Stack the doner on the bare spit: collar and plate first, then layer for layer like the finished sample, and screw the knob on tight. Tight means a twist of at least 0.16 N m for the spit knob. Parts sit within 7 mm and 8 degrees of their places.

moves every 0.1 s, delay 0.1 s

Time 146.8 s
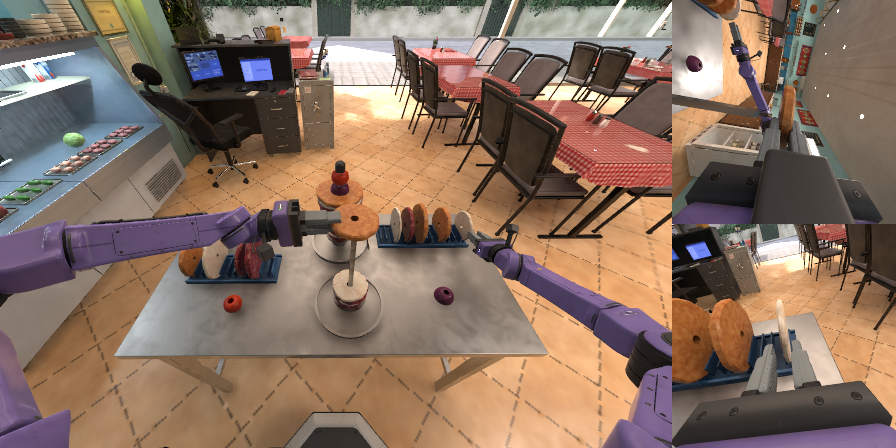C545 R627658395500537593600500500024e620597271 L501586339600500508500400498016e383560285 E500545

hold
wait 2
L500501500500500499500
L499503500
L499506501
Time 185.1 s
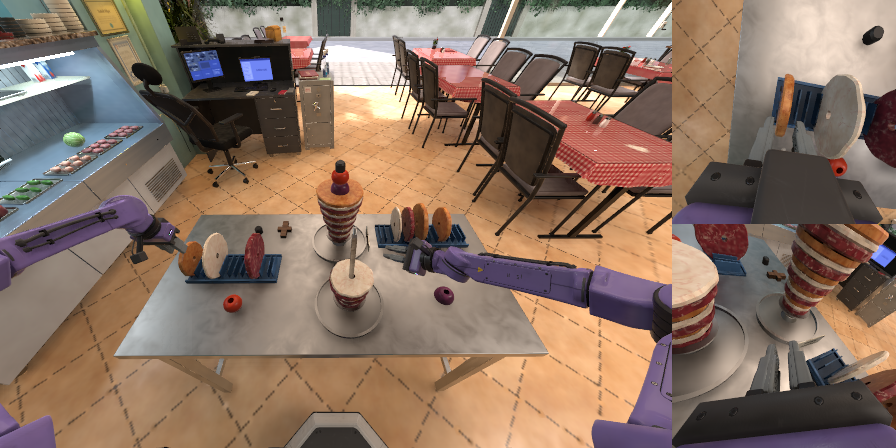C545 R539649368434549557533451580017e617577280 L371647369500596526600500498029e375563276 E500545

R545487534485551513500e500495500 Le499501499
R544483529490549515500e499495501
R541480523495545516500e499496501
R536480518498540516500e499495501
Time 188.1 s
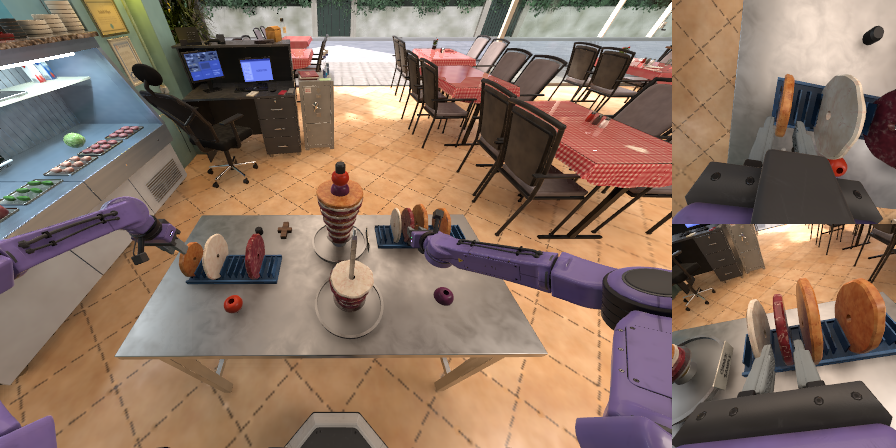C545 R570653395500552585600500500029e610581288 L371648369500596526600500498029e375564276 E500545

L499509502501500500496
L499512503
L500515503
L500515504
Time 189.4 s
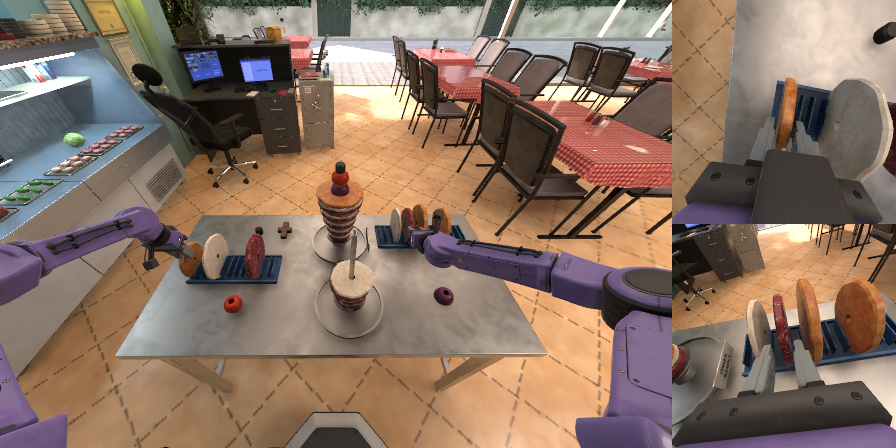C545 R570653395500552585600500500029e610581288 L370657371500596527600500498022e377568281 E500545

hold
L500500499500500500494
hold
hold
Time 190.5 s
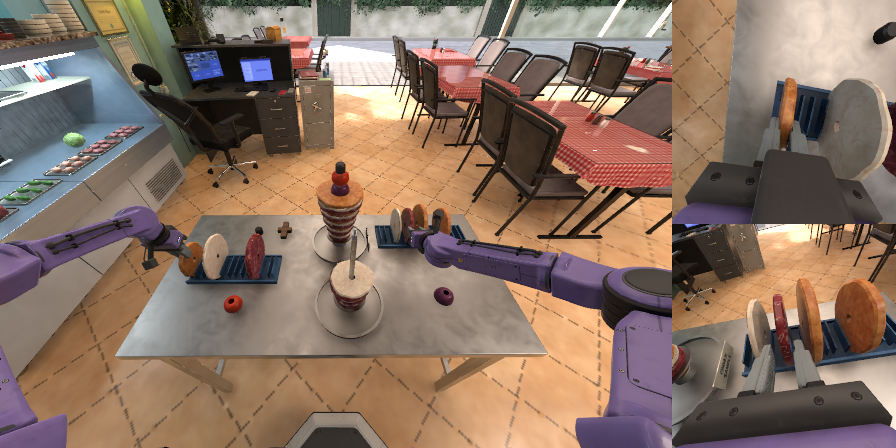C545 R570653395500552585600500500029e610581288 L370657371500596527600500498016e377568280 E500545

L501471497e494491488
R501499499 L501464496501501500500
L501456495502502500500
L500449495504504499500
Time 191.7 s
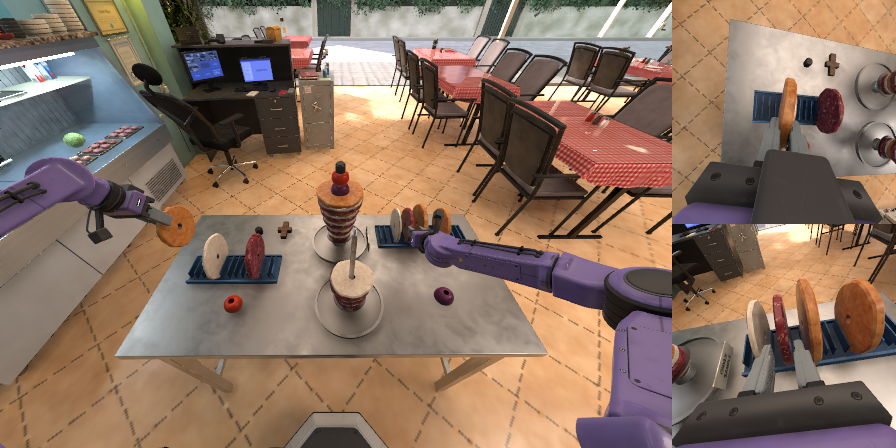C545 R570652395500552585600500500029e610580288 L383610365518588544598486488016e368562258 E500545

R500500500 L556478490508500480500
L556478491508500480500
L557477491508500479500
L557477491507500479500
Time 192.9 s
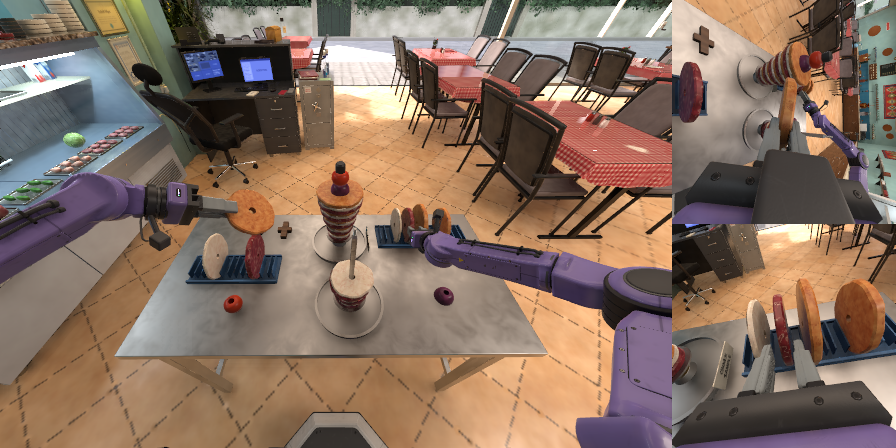C545 R570652395500552585600500500029e610580288 L440591354575550544562424481016e365568252 E500545

L543492491493509481500
L544491491492508481500
L543490491492508482500
L542490491492508482500
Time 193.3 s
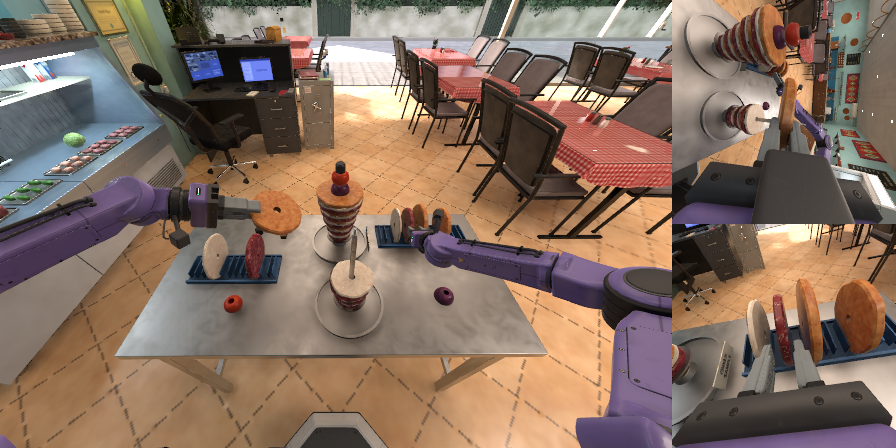C545 R570652395500552585600500500029e610580288 L456588351589534530540410484016e367565259 E500545

L541490491492508482500
L541490491492508481500
L540490490492508482500
L540492490493507484500e510510525
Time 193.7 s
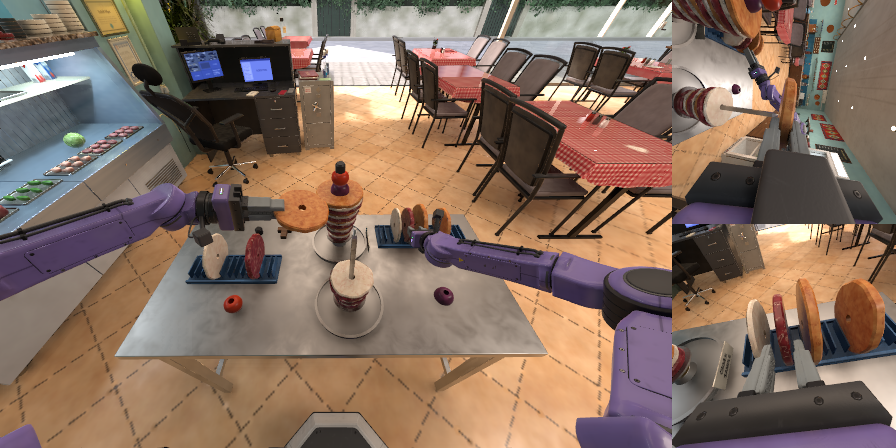C545 R570652395500552585600500500029e610580288 L471584347597516518518402490016e370564267 E500545

L540497489495506488500
L539502489496504491500
L538506489497503494500
L537508490
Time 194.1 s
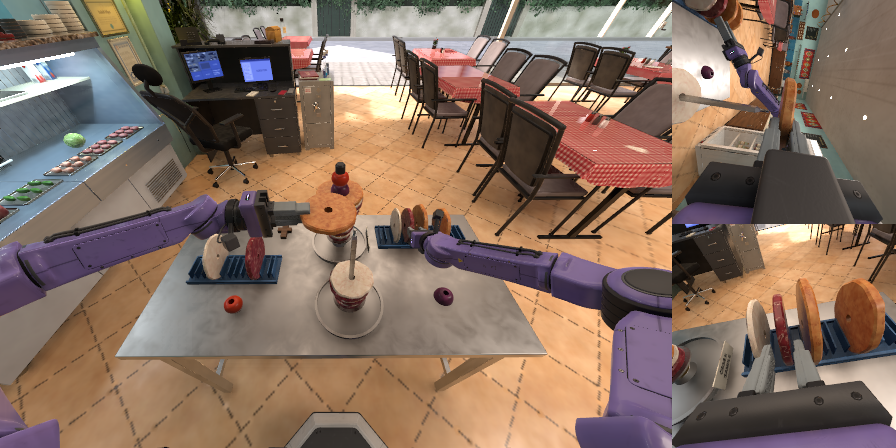C545 R570653395500552585600500500029e610581288 L486584343599503510503400496016e374567276 E500545

L533508490499501498500
L528507491499501499500
L518505493
L510503496
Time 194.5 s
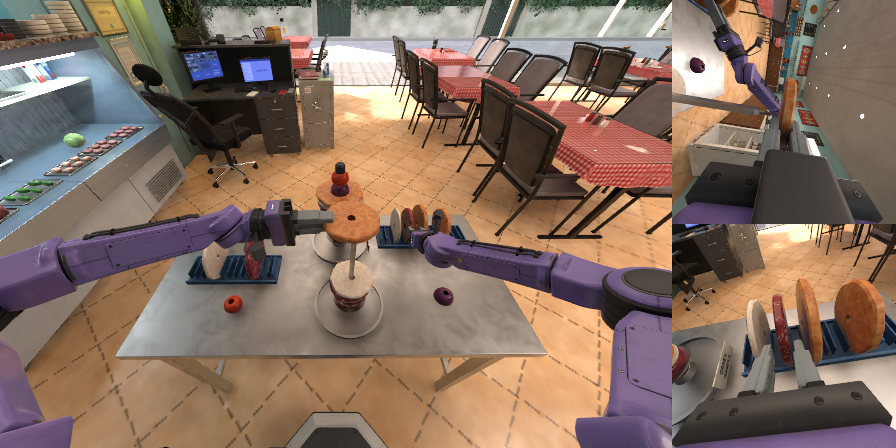C545 R570653395500552585600500500029e610581288 L498587340600501508501400498016e378569282 E500545

L503501498500500499500
L501500499
hold
hold
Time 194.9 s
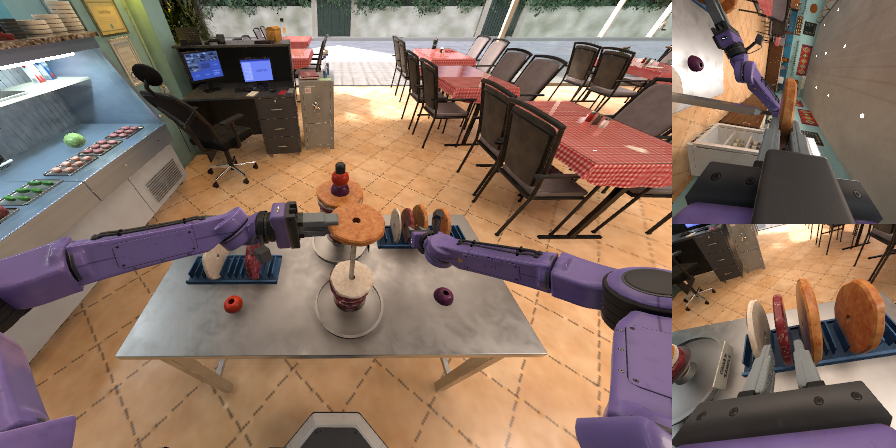C545 R570653395500552585600500500029e610581288 L499587339600500508501400498016e380570284 E500545

L500500500
L499501499500500499500
L499504499
L499506499
L499511499
L500516500
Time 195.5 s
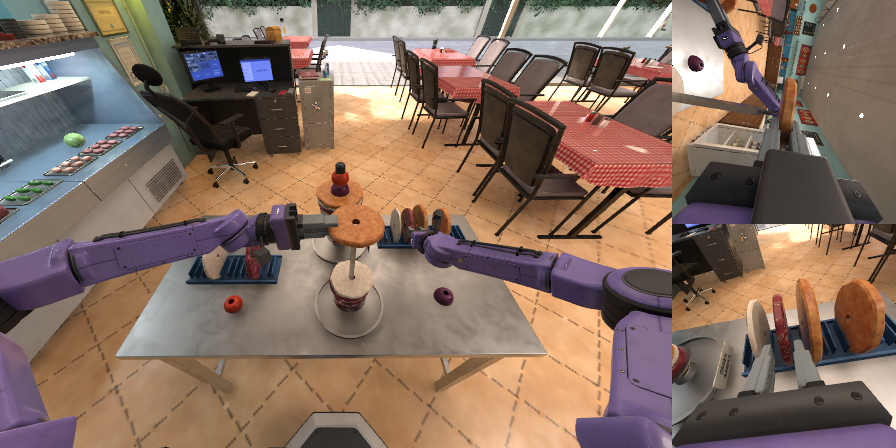C545 R570653395500552585600500500029e610581288 L499589339600500508500400498016e379571284 E500545

L500520499
L500523499
L499523499
L498524500
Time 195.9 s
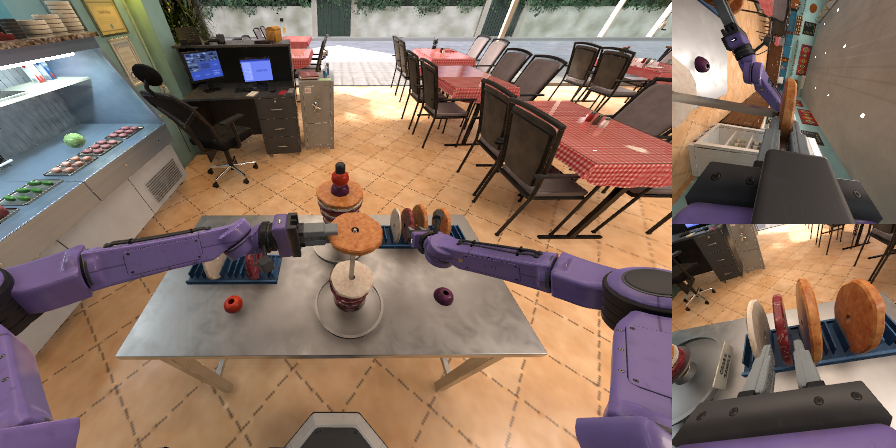C545 R570653395500552585600500500029e610581288 L499596339600500508500400498016e380574284 E500545

L499527500
L499532500
L500538499
L499542499
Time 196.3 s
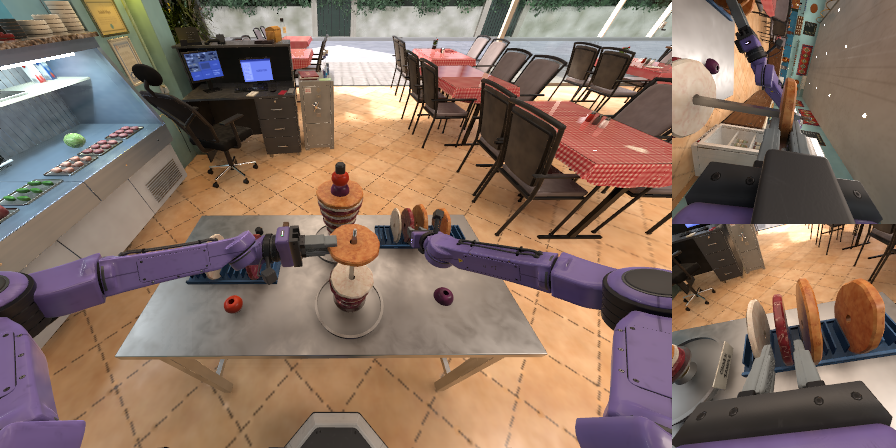C545 R570653395500552585600500500029e610581288 L498606339600500508500400498016e381579286 E500545

L500545499
L500546499
L500543499
L500537500
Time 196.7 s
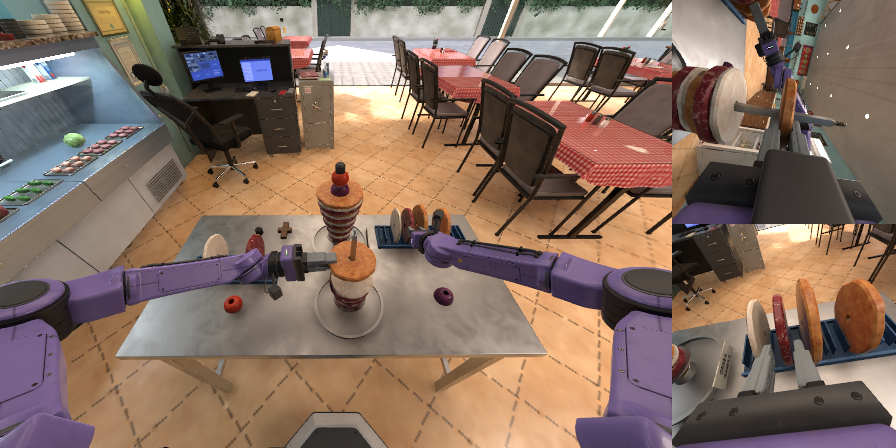C545 R570653395500552585600500500029e610581288 L498623339600500508500400498016e383587288 E500545

L500528500
L500520500
L501512499
L501506500
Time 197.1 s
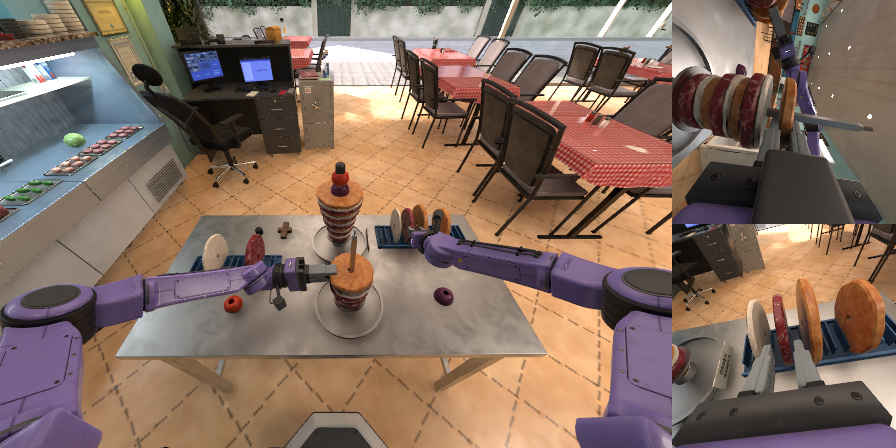C545 R570653395500552585600500500029e610581288 L498635339600500508500400498016e386593290 E500545

hold
hold
hold
L500498499500500500514
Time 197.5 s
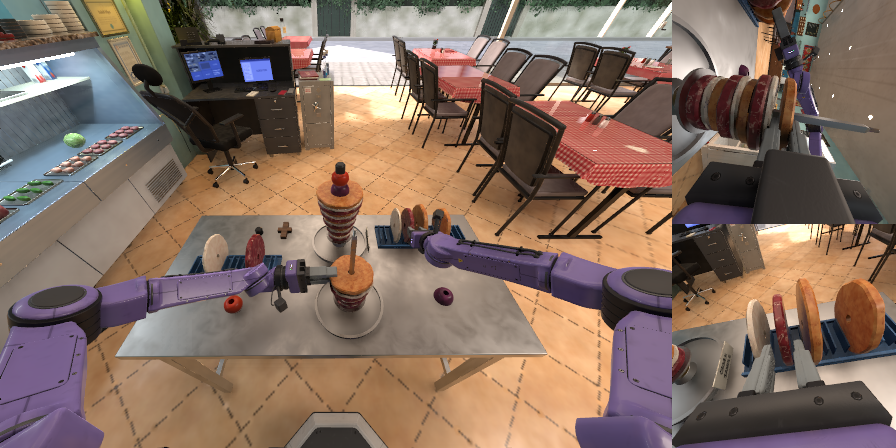C545 R570653395500552585600500500029e610581288 L499637339600500508500400498016e387594290 E500545

L500497499500500500508
L500500499
hold
L498499500
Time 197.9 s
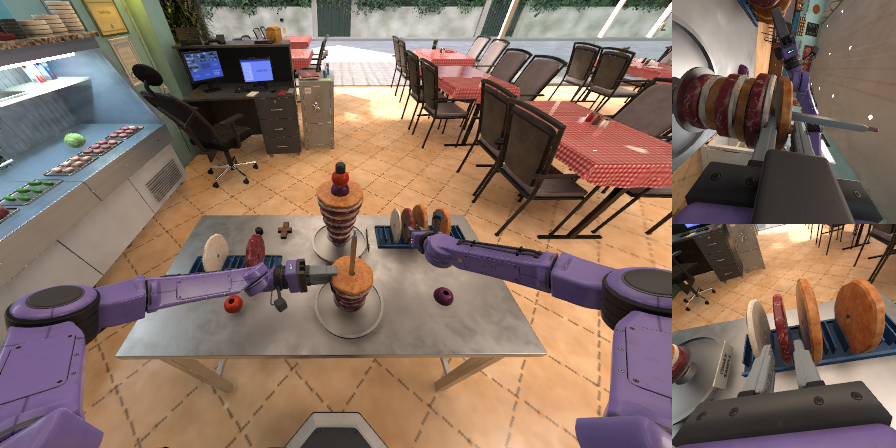C545 R570653395500552585600500500029e610581288 L499636339600500508500400498024e386594290 E500545

L496499499
L490499499
L485500499
L482500499
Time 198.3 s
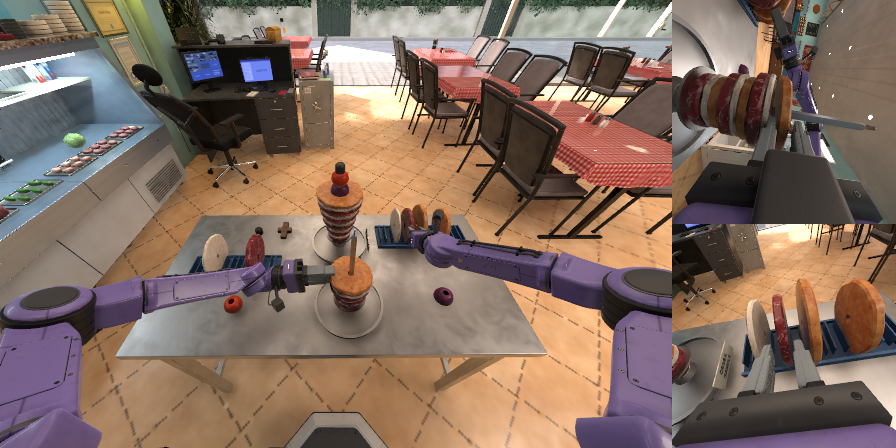C545 R570653395500552585600500500029e610581288 L496636339600500508500400498024e385593289 E500545

L482499498
L486499499
L491499499
L496500500
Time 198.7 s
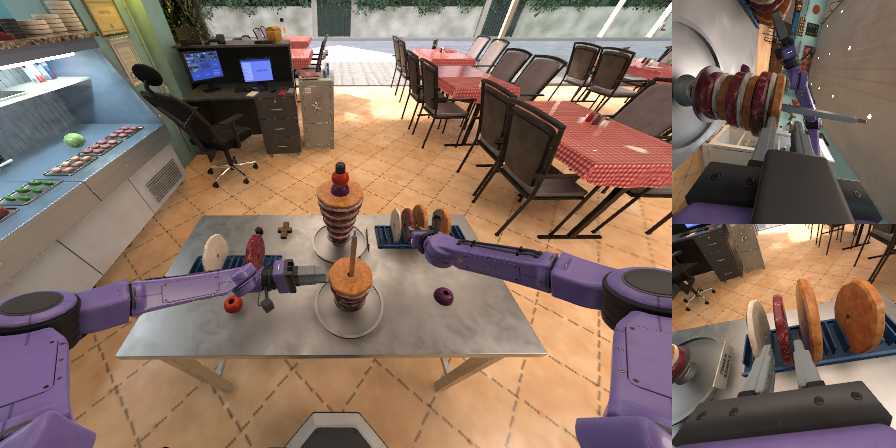C545 R570653395500552585600500500029e610581288 L491635339600500508500400498024e383592286 E500545

L499500500
hold
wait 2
L500500499500503502500
L500501497501507506500
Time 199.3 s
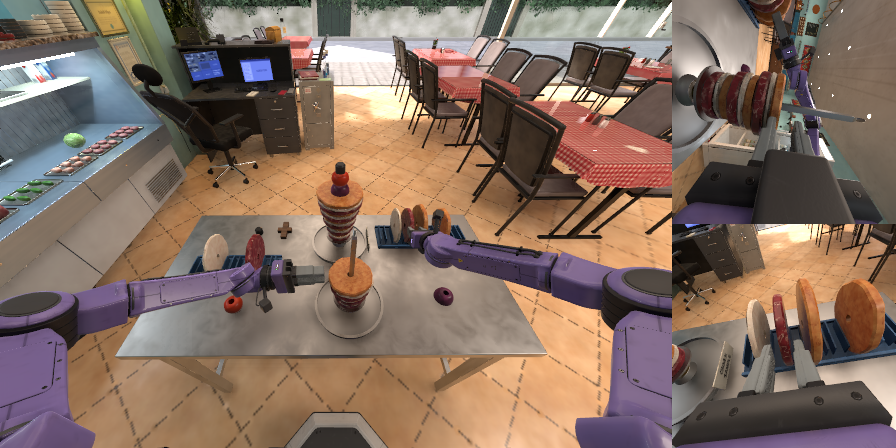C545 R570653395500552585600500500029e610581288 L490635338600500508500400498024e382592286 E500545

L499503495502513511500e506485510
L495507495503517518500e508479512
L487512497503519526500e511471514
L474515505503518534500e513462514
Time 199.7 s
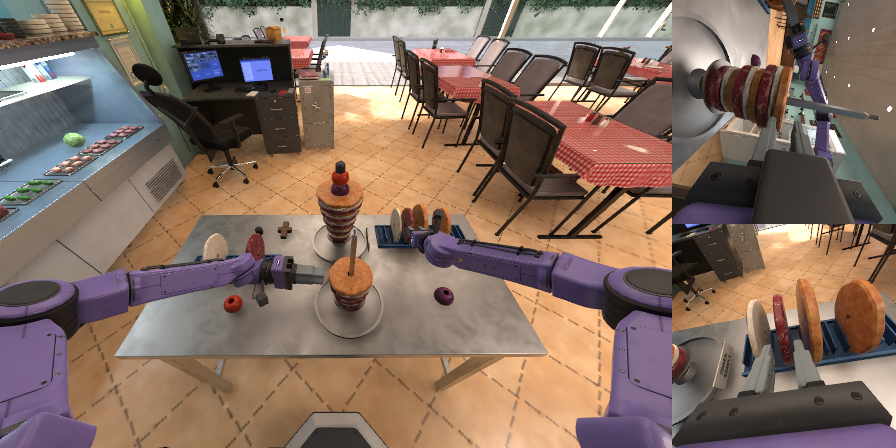C545 R570652395500552585600500500029e610581288 L490636337600509497509400496024e384586289 E500545

L458518515503515543500e516456513
L441516528504510550500e518452510
L426507541507502554500e518450506
L415493552510494555500e518449501
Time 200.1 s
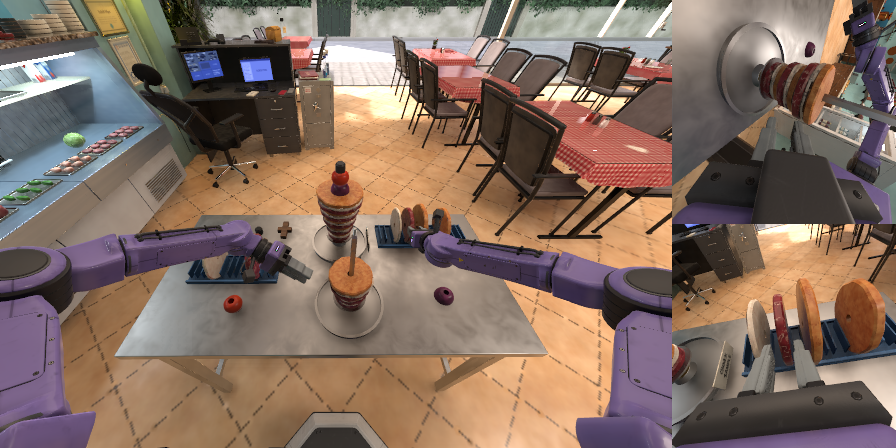C545 R570652395500552585600500500029e610580288 L476642341578558477556419485024e389571293 E500545

L410478556513488552500e517452497
L413466554514484547500e516458495
L424460547515484538500e513465493
L442463535513487528500e510474494
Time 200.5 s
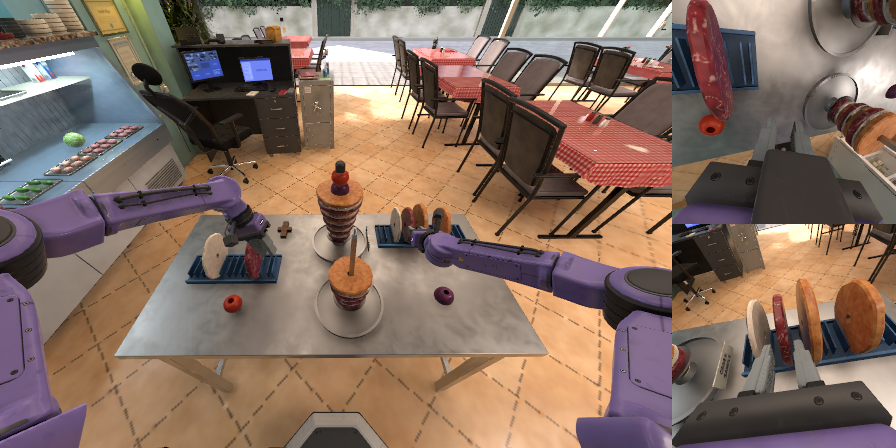C545 R570652395500552585600500500029e610580288 L444637361527596495595472487024e395554293 E500545

L464474521509491518500e507484496
L483487510
L495496503
hold
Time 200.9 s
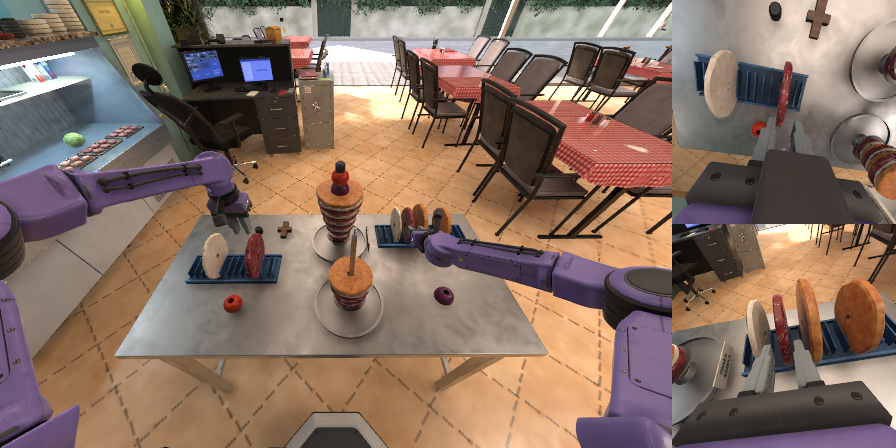C545 R570652395500552585600500500029e610580288 L428627371501600509600499498024e397547291 E500545

hold
hold
L500502500
L500505500500500500503
L500513501
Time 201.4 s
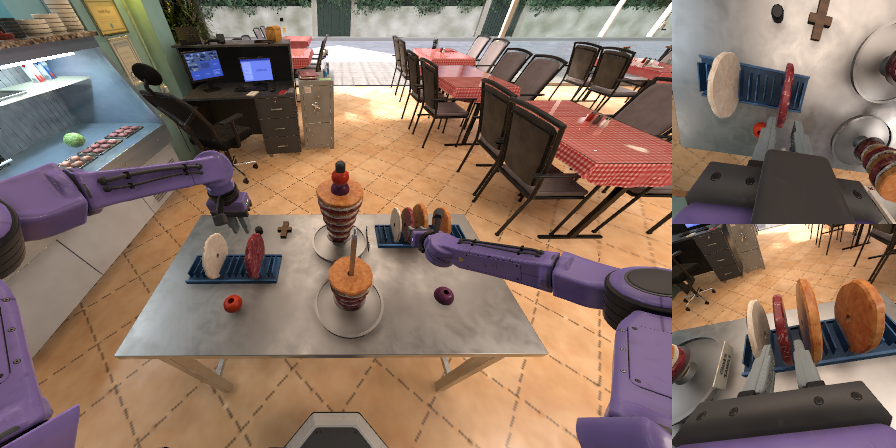C545 R570652395500552585600500500029e610580288 L428627371500600510600500498024e397547291 E500545

L500520501
L500524501
L500522502
L500516502
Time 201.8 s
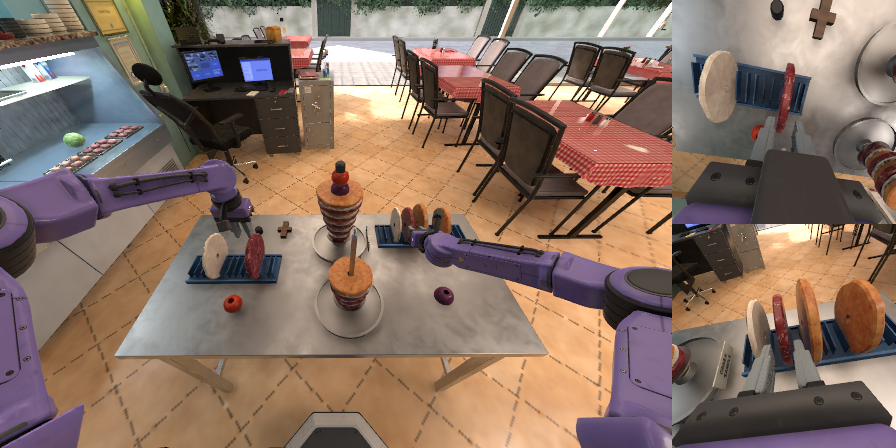C545 R570652395500552585600500500029e610580288 L428633371500600509600500498027e398549292 E500545

L500509501500500500506
L500504500
L500501500500500500496
L500500500
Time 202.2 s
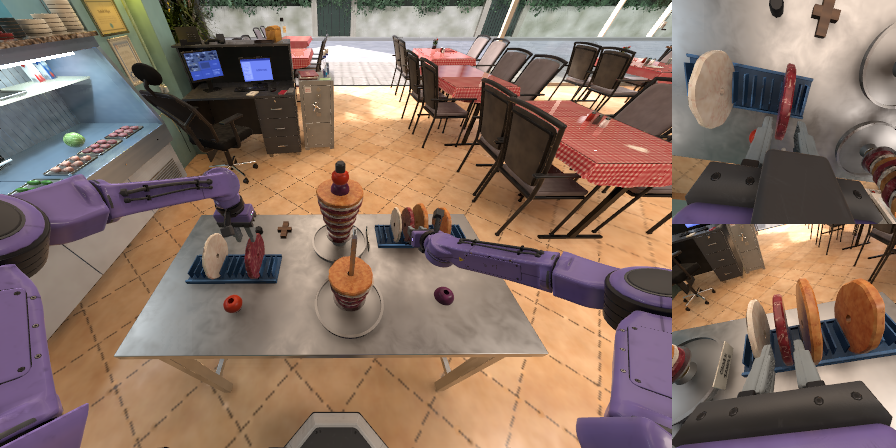C545 R570652395500552585600500500029e610580288 L428638372500600509600500498033e399551294 E500545

hold
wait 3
R500501501
R501502502500500500503
R501503506
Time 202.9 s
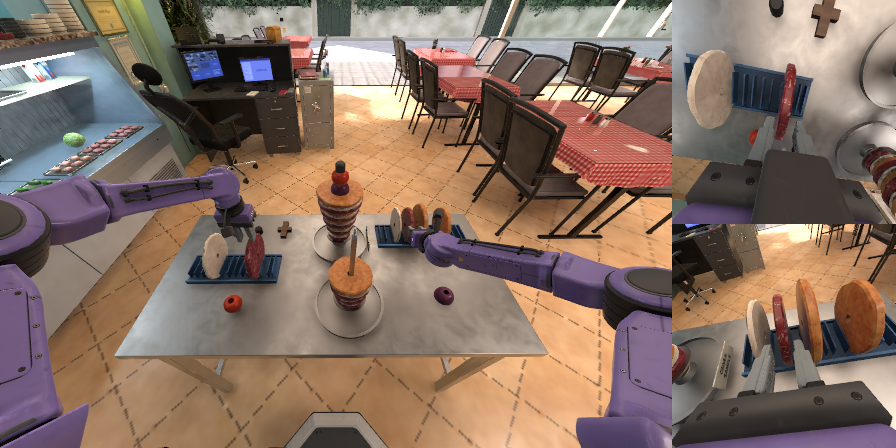C545 R570652395500552585600500500029e610580288 L428638372500600509600500498029e399551294 E500545

R501505509500500500495
R500507512
R500508513
R500509514
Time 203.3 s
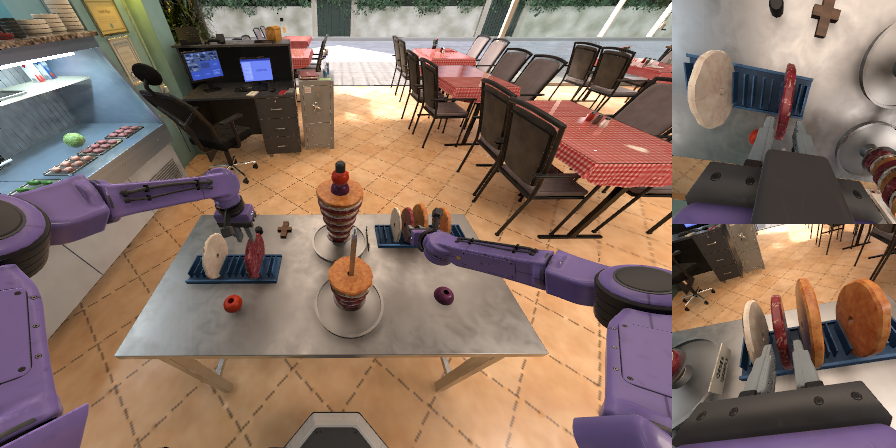C545 R570654398500552585600500500027e608581290 L428638372500600509600500498029e399551294 E500545

R500508514
R500506511
R500504507
R500502503
